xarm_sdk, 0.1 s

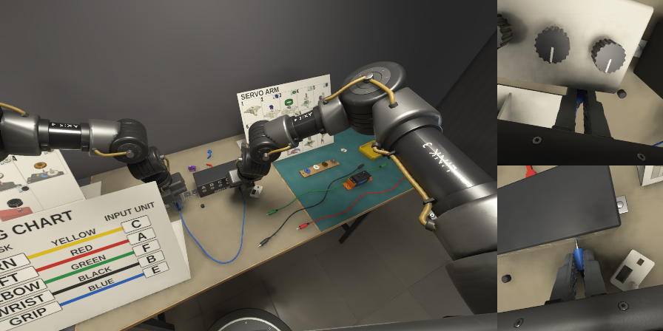R 572 -3 44, 34 24 -91, 34 -93 -12, 11. L 499 204 43, -3 -14 -99, 34 -93 12, 10. Base. Camera 129 -6 630, 67 -5 -74, -7 -100 0
right.set_servo_cartesian([571.6, -2.6, 44.0, -172.7, -23.2, 16.9])
right.set_gripper_position(82)
left.set_servo_cartesian([498.9, 203.7, 42.8, 173.1, 4.3, 19.5])
left.set_gripper_position(81)
base.move(0.0, 0.0, 0.0)

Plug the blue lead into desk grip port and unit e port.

right.set_servo_cartesian([577.2, -0.6, 45.4, -172.7, -23.6, 16.8])
right.set_gripper_position(0)
left.set_servo_cartesian([504.1, 206.3, 43.6, 172.9, 3.9, 19.5])
left.set_gripper_position(4)
base.move(0.1, 0.0, 0.0)
